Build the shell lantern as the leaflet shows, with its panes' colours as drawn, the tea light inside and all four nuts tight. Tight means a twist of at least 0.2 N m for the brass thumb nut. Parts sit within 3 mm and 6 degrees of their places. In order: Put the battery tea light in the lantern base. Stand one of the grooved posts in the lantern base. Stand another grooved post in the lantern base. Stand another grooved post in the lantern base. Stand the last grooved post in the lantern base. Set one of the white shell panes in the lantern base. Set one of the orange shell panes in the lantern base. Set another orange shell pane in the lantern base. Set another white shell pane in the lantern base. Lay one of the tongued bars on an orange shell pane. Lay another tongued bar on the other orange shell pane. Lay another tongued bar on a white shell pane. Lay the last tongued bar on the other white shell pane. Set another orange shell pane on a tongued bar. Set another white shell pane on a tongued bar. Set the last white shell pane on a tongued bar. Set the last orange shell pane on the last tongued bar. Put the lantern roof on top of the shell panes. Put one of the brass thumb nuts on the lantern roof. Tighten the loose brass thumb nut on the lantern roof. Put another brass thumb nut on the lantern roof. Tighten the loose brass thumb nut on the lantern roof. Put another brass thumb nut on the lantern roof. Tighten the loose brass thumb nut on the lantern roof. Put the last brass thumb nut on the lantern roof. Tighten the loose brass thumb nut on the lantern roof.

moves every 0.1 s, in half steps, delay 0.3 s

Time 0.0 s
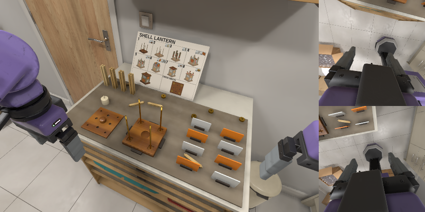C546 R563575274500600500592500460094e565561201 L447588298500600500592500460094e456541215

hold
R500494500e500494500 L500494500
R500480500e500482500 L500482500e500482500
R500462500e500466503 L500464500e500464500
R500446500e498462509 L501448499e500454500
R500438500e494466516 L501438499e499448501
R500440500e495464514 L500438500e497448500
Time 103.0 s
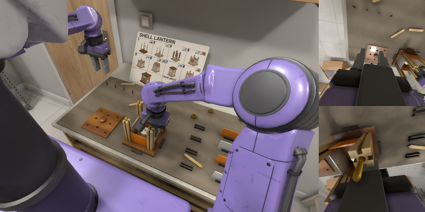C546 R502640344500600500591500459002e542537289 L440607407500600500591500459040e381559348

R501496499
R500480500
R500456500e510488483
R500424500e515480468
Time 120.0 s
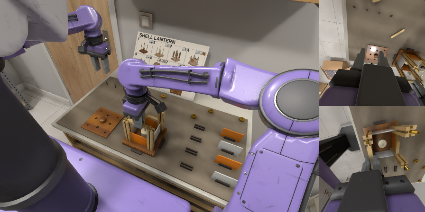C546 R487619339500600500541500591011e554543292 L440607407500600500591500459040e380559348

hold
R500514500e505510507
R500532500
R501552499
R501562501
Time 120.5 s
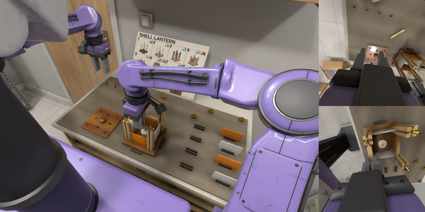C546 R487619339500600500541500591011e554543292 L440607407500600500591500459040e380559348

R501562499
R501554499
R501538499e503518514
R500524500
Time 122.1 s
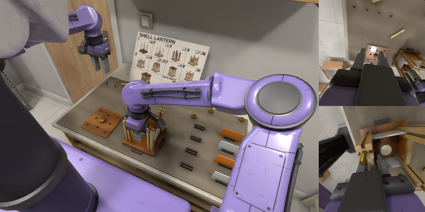C546 R487636339500600500541500591032e554550298 L440607407500600500591500459032e381559348

R501384501e501466466 L566572490500540500500
R501390499e499470469 L567576488501542499500
R507418498 L570578488501544499500
R520450496 L569578490501544499500
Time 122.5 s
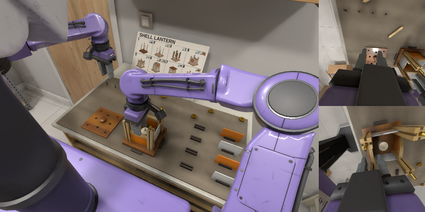C546 R487623340500600500541500591032e554545294 L446614406500600499585500447032e384561351

R549480493 L567578488501546499500e540534531
R579494491 L567578488501544499500e543538531
R606500488 L566576490500544500500e545538528
R622500484 L562570491500540500500
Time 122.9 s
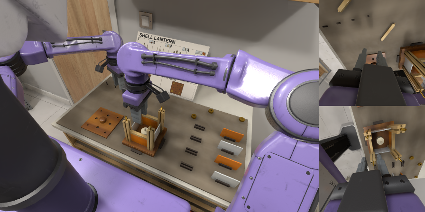C546 R489607339500600500541500591032e555541288 L458628404499600500567500426032e391565357

R631500484 L548558495501532499500
R632500482e582530437 L531544496501520499500
R628502484e575536438 L515526498501510499500
R628504484e568540437
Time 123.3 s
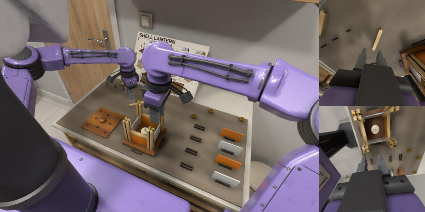C546 R506606337499600500541500591032e567543280 L470642402499600499544500410032e399572362

R630504485e558542436
R631504487e551542438
R633504488e545544441
R633504488e540544444
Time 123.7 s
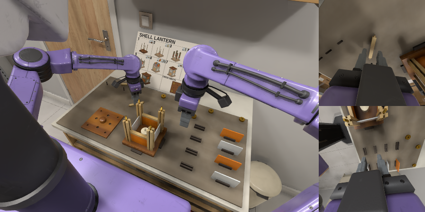C546 R530606334499600500541500591032e582549268 L474648402499600500535500406032e403574364

R630504488e534544450
R624504488
R597504491
R568502494
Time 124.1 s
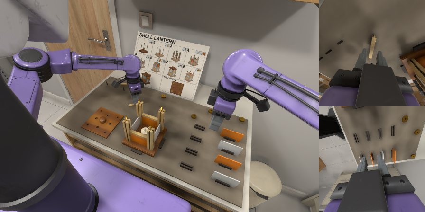C546 R554607332499600500541500591032e591558257 L474648402500600500535500407032e403574364

R535500497
R514500499
hold
hold
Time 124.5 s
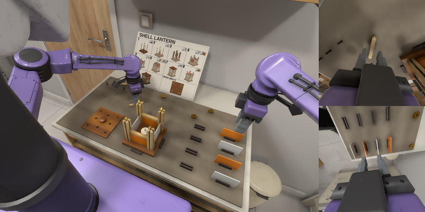C546 R573608330499600500541500591032e595563250 L475648402500600500535500407032e403574364

hold
L499512501
L497526500
L497536500499500499500
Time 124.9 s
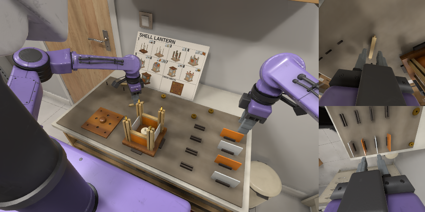C546 R574608330500600500541500591032e595564250 L474648402500600500536500407032e403574364

L500534500
L500522500
hold
hold
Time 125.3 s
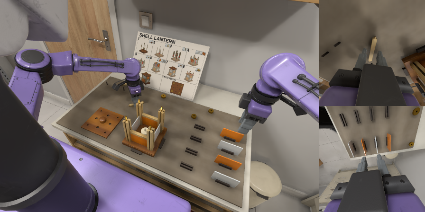C546 R574608330500600500541500591032e595564250 L474653402500600500535500407032e403576364

L499500499500500500468
hold
hold
hold
hold
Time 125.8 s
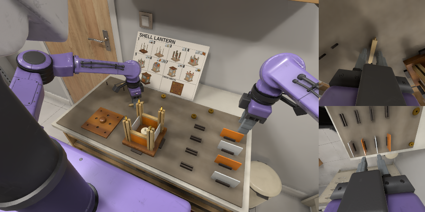C546 R574608330500600500541500591032e595564250 L474655402500600500535499407032e403577365

hold
L500496500
L501482501e496500499
L503460500
L507434490500496500500
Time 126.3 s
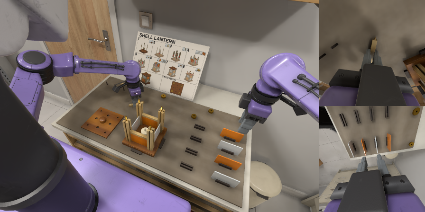C546 R574608330500600500541500591032e595564250 L474655402500600499535499407011e403577365

L513412474500490500500
L519398458500484500500e499448483
L523392448499480501500e502444480
L526392442499478501500e506440476
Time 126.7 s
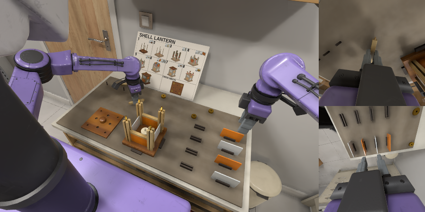C546 R574608330500600500541500591032e595564250 L475649402500600500536499407011e402575364

L526392442499478501500e510438474
L526394442499478501500e511438470
L526398442499478501500e513440468
L524412446499480501500e516448471
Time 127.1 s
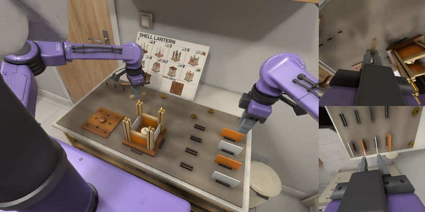C546 R574608330500600500541500591032e595564250 L478630393501600500547500412011e402564360

L522430452500482500500
L525456452500482500500
L526478448500478500500
L536492430499472501500
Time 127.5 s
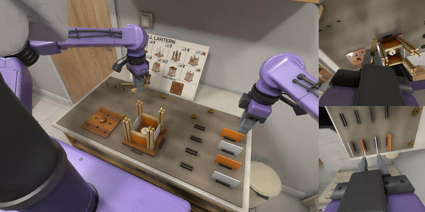C546 R574608330500600500541500591032e595564250 L483611383500600500558500419011e404553355

L544498413499466499500e530466473
L549500399499460499500e535464470
L550500394499458499500e539462466
L546500402500462500500e542462463
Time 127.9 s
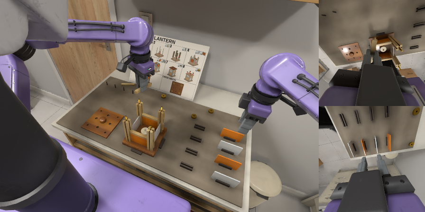C546 R574608330500600500541500591032e595564250 L488605373500600500569500428011e408547350

L540504412500466500500e539468466
L529518435499474499500
L519536458499482499500
L510548480
